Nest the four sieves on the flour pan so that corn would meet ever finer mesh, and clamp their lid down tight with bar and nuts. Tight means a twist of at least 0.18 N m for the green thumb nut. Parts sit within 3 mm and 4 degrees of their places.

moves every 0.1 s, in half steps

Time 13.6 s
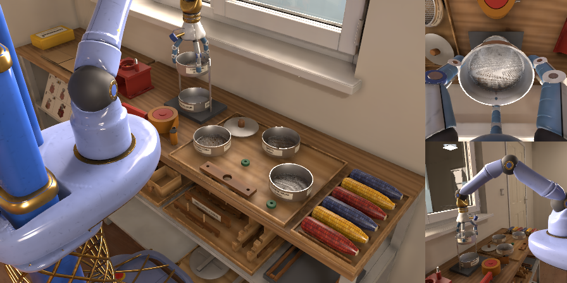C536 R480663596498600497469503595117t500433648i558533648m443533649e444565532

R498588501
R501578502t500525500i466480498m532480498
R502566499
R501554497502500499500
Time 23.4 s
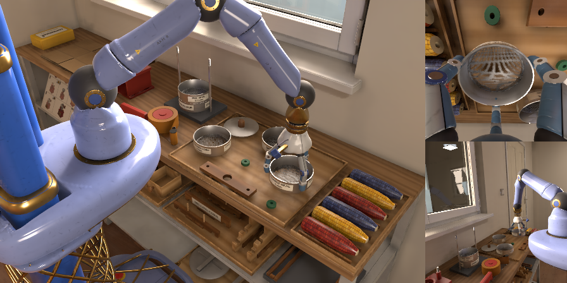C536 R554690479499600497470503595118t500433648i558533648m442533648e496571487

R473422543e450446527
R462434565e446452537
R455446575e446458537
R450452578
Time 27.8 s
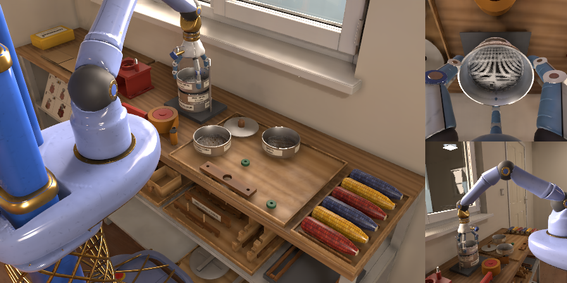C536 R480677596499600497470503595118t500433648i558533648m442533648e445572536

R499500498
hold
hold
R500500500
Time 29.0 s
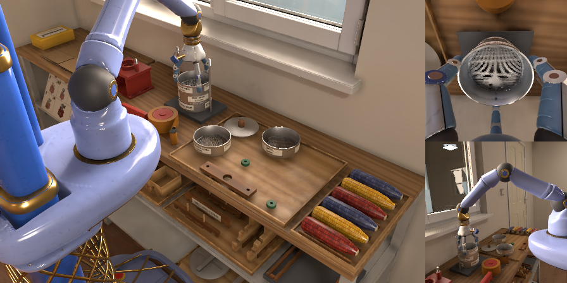C536 R480681596499600497470503595118t500433648i558533648m442533648e446574538

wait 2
Rt500512501i485491501m515490501
R500498500t500501500i500500501m500500501
R502496499t500499500i501500500m499500500
Rt500499500i501501500m499501500
R500494500t500498500i501501500m499501500
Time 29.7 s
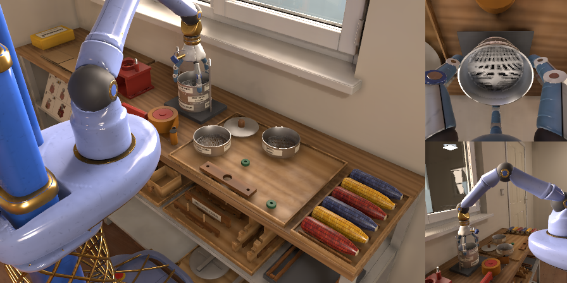C536 R480681596499600497469503595122t500430647i560534648m440534648e446574537

R500488500t500498500i502501500m498501500
R500468500t500491500i507504500m493504500
R497444499t500492499i506504499m493504499
R497420499t500495499m496503499
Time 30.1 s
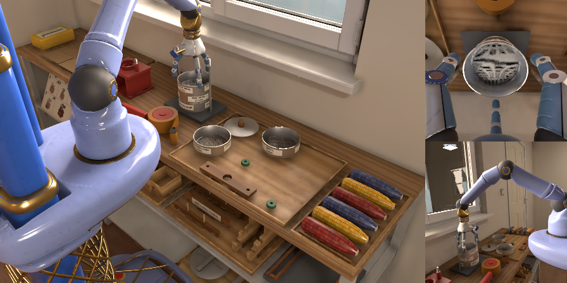C536 R480675596499600497470503595134t500424648i564537648m435537648e445570535

R500406500i502501499
R508398497
R515400490
R536422468e506468469
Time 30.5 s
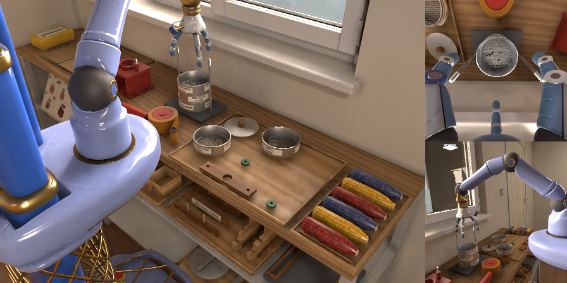C536 R481654596499600497469502595140t500421647i567538647m433539647e444561528

R557450446e513472467
R568476434e523476467
R574494427e527480469
R574510427e529488475
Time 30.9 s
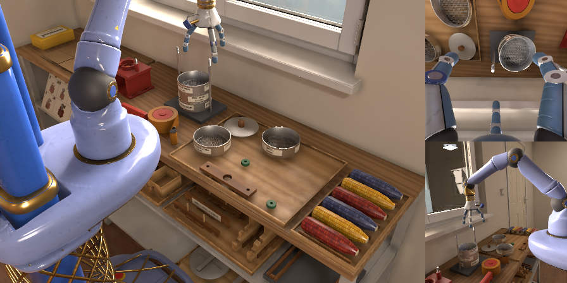C536 R496645581499600497469502595140t500421647i567538647m433539647e448555521

R572520428
R572528431
R573532433
R571540434
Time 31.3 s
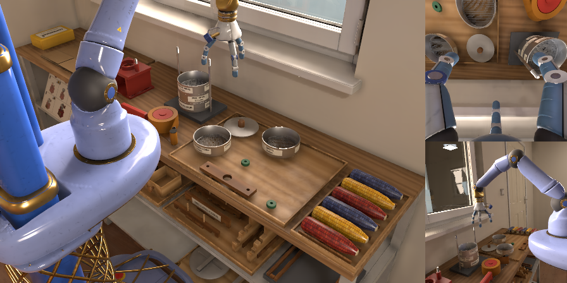C536 R510650568499600497469502595140t500421647i567538647m433539647e457555517

R567546435
R567548435
R567548435
R568550436
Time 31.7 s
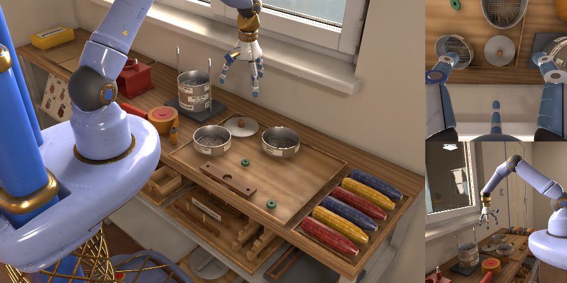C536 R527662551499600497469503595140t500421647i567538647m433539647e467559515

R568550436e549530493
R567550439e549534493
R566552440e553538488
R562552442e552538484
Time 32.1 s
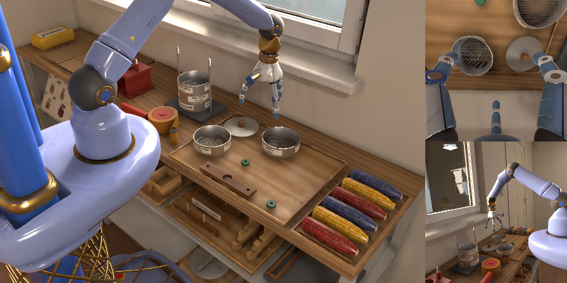C536 R542673538498600497469503595140t500421647i567538647m433539647e479567513

R556554444e549540483
R544558455e543542488
R532558468
R518548483
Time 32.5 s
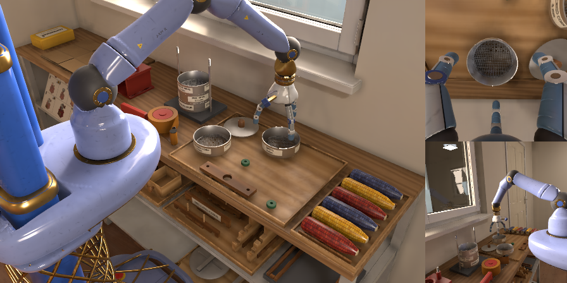C536 R553686528498600497469503595140t500421647i567538647m433539647e489577510

R509536492
R502518499
hold
R500500500
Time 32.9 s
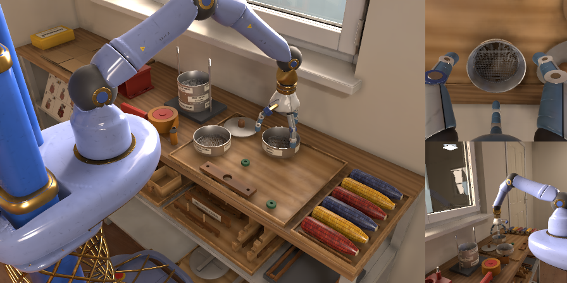C536 R554691527499600497470503595140t500421647i567538647m433539647e491580510

R500500500
R500502500
R500514500
R500526500
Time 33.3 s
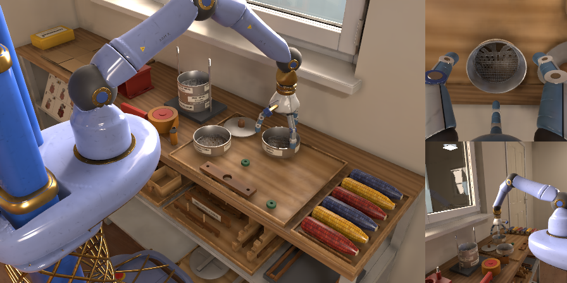C536 R554692527499600497470503595140t500421647i567538647m433539647e492581510

R498532501
R498532501
R500526500
R500518500
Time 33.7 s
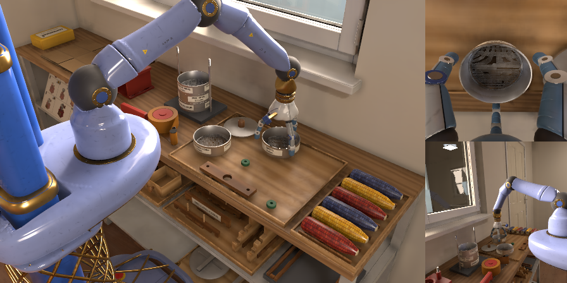C536 R554699527499600497470503595140t500421647i567538647m433539647e493585510

R501508502
hold
R500500500
hold
Rt500504500i498499499m501499499
Rt500510500i493496499m506496499
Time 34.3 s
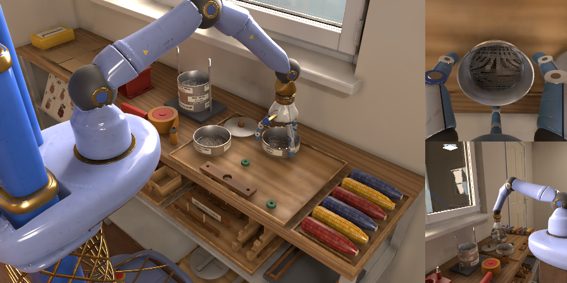C536 R554700527499600497470503595138t500422647i567538647m433539647e494586511

Rt500512500i490495500m509495500
Rt500503501i495497502m505497502
Rt500512502i482490503m518490503
Rt500526501i465479500m534480500
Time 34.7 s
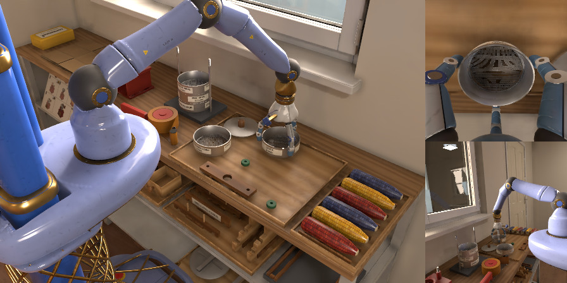C536 R554700527499600497470503595123t500431647i560535647m440534648e494586511

Rt500536499i454473494m546474494
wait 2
Rt500533499m544475495
Rt500532499i457475495m541476495
R499496498t500529500i461477497m538478497
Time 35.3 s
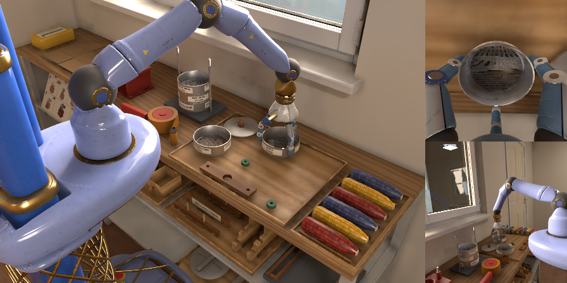C536 R554700527499600497470503595117t500433648i558533648m443533648e494586511

R497474499t500528500i462478497m537479498
R497448502t500527500i464479498m535480498
R490422507t500526500
R483408514t500525500i465480498m534481498
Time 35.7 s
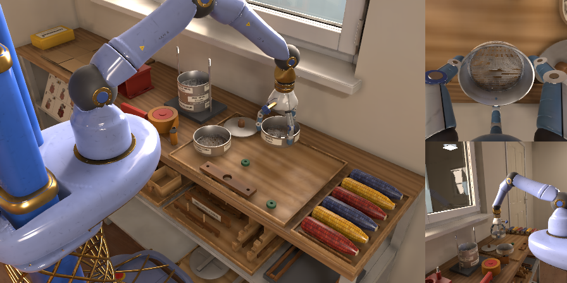C536 R552687528499600497470503595118t500433648i558533648m442533648e490578510

R469406529e452442508
R455414541i466480498m533481498
R447422551
R444426553
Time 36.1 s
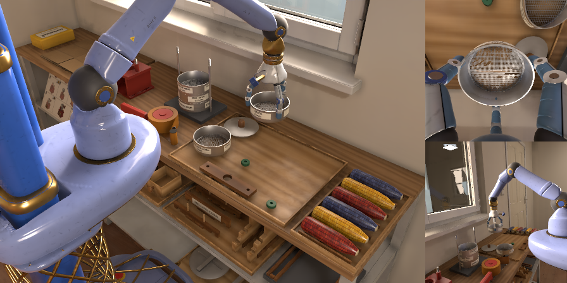C536 R542669537500600497470503595118t500433648i558533648m442533648e479566511

R443428554t500524500i466481498m532482499
R443430554
R443430554
R443430554
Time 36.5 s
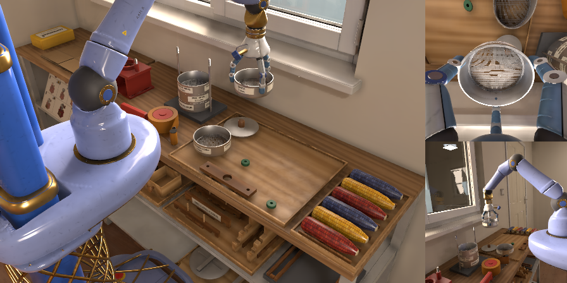C536 R529654549500600497470503595118t500433648i558534648m442533648e467557512

R441432555i467481499
R442432560
R440440561e458486509
R433452561
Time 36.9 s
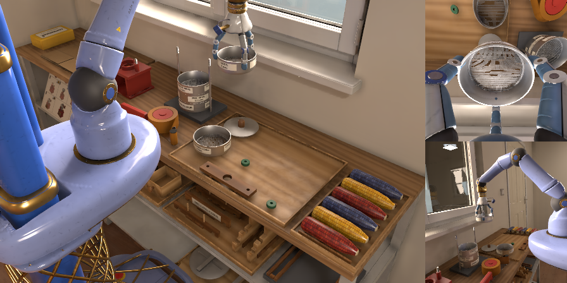C536 R516640562500600497470503595118t500433648i558533648m442533648e457552513

R427464567
R425478571
R423490572
R422498570501498502500
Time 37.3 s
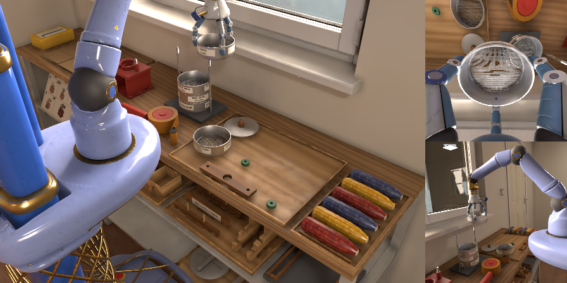C536 R499636578499600497470503595118t500433648i558533648m442533648e450552517

R424498569
R430498568
R437502560
R447506551
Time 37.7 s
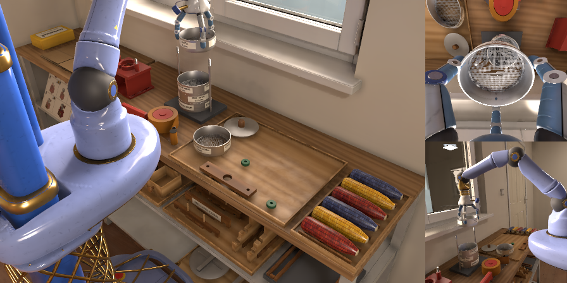C536 R485636591499600497469503595118t500433648i558533648m442533648e445556523

R464518532
R481526515e487514516
R493518507e490508510
Re498500501
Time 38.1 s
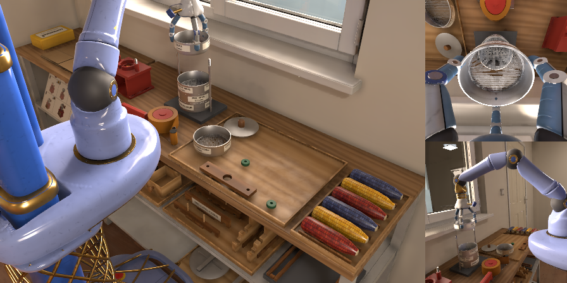C536 R480640596499600497469503595118t500433648i558533648m442533648e442559526

hold
hold
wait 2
R499500498
hold
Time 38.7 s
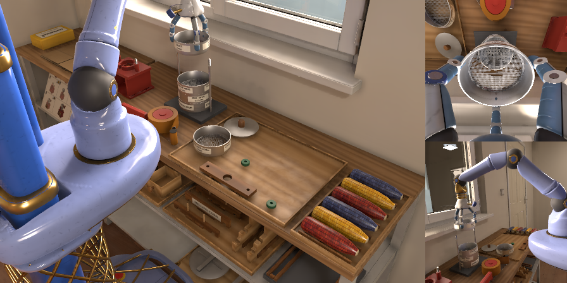C536 R480641596499600497469502595118t500433648i558533648m442533648e442558526

R499498498
hold
hold
R503526501
R503554501
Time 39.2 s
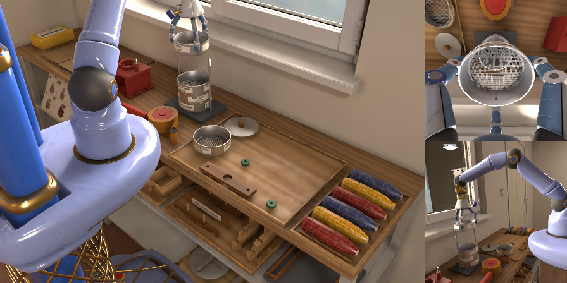C536 R480643596499600497469502595118t500433648i558533648m442533648e443559527

R502574503
R501580502
R502574499
R501562497
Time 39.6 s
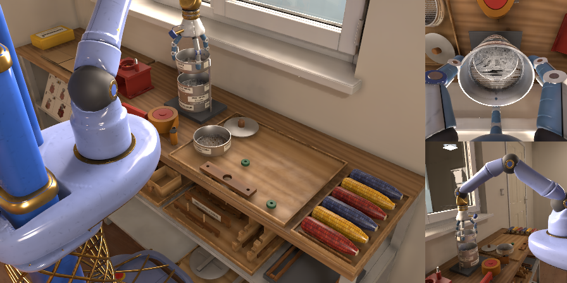C536 R480660596499600497469503595118t500433648i558533648m442533648e444564531

R499548498t500523501i468482499m531482499
R499534498
R499516498
hold
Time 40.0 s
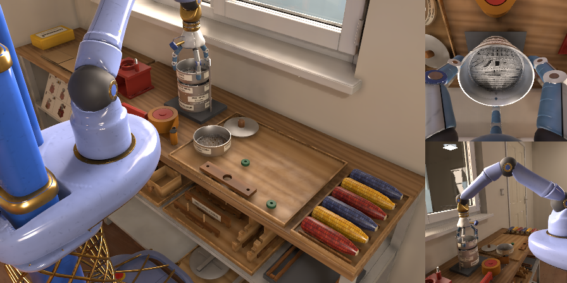C536 R480668596499600497469502595118t500433648i558533648m442533648e445567533

hold
hold
R502500499
R503506501
R501508502
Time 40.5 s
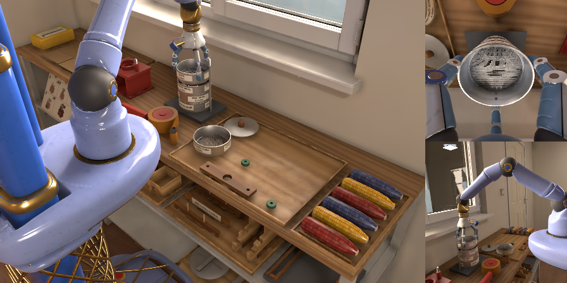C536 R480669596499600497469502595118t500433648i558533648m442533648e445568534

R501508502
R500508500
R500508500
R500508500
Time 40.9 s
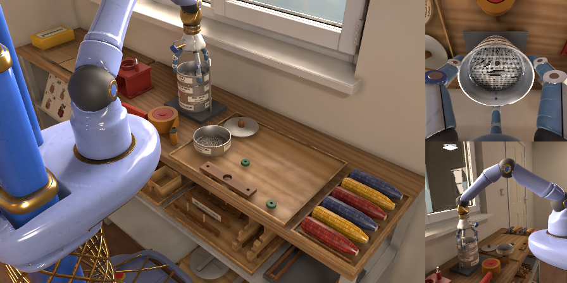C536 R480671596499600497469502595118t500433648i558533648m442533648e446569534

R500508500
R500506500
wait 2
Rt500512501i483491501m516491501
R500502500t500501500i500500501m500500501
R500500500t500499500i501500500m499500500
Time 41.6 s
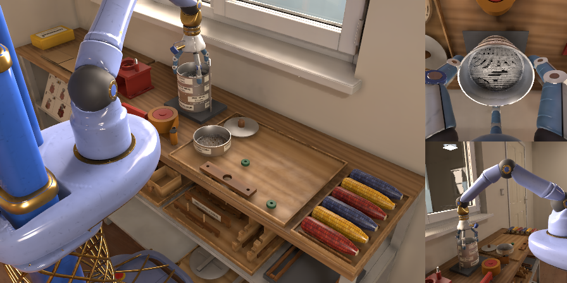C536 R480672596499600497469503595119t500432648i559534648m442534648e446569535

R500498500t500499500i501501500m499501500
R500496500t500498500i501501500m499501500
R500490500t500498500i502501500m498501500
R499468498t500491500i507504500m492504500
R498444497i506504499m493504499
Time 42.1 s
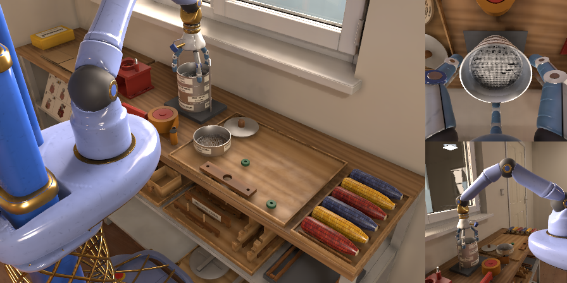C536 R480670596499600497469502595126t500429647i561536648m439535648e445568534

R499418498t500495499i504502499m496503499
R502402496e485466474
R506406474m500500499
R511422449
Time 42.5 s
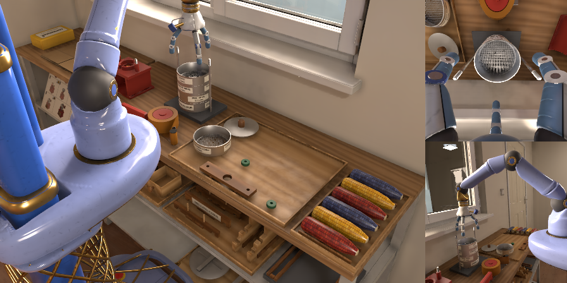C536 R481649594499600498469502595139t500422647i567538647m433539647e443559527

R522452422i501501500
R526482404
R526504397
R525518398
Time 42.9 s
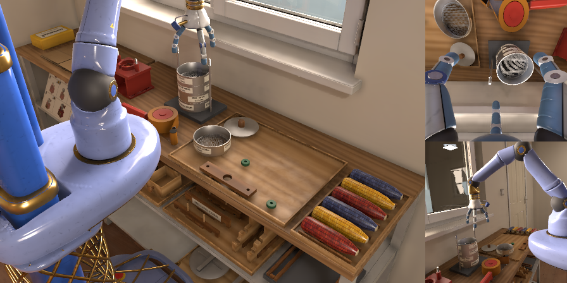C536 R485643577499600498469501595140t500422647i568539647m433539647e443548513

R525536403
R525552410497500499500
R523566416
R518576424
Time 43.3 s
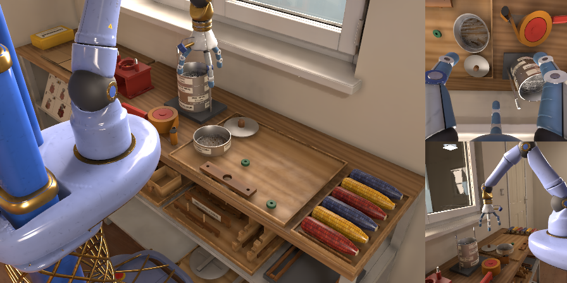C536 R491655554499600498469502595140t500422647i568539647m433539647e446544506

R518580427
R517580430
R517580433
R514580439e539524517
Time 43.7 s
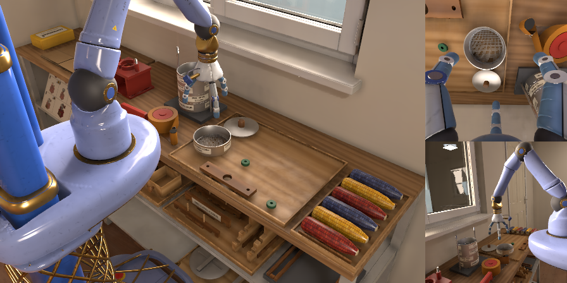C536 R495673538499600497469502595140t500422647i568539647m433539647e454548508

R512576453
R507568468
R502554482
R500540490
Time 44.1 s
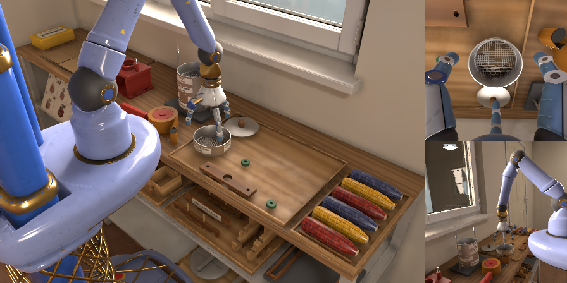C536 R497688530499600497469503595140t500422647i568539647m433539647e463554512

R501522497
R500506500
hold
hold
